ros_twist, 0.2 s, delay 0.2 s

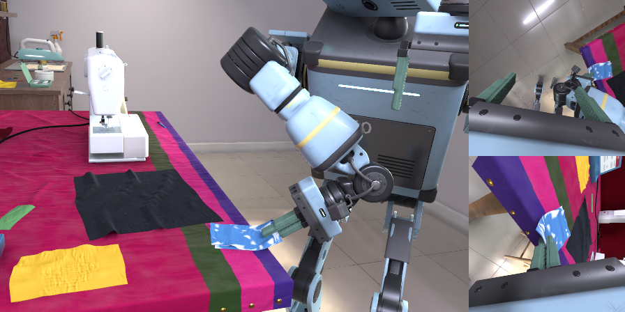R 472 -115 14, 37 -73 -57, 26 -51 82, 2. L 506 126 296, 0 0 -100, 0 -100 0, 110. Camera 1134 108 375, -87 -40 -29, -44 89 7

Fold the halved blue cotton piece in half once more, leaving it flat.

right_twist: {linear: {x: 0.011, y: -0.025, z: 0.042}, angular: {x: 0.62, y: 0.30, z: 0.00}}
right_gripper: {position: 0.000}
left_twist: {linear: {x: 0.000, y: 0.002, z: 0.000}, angular: {x: 0.00, y: 0.00, z: 0.00}}
left_gripper: {position: 0.110}
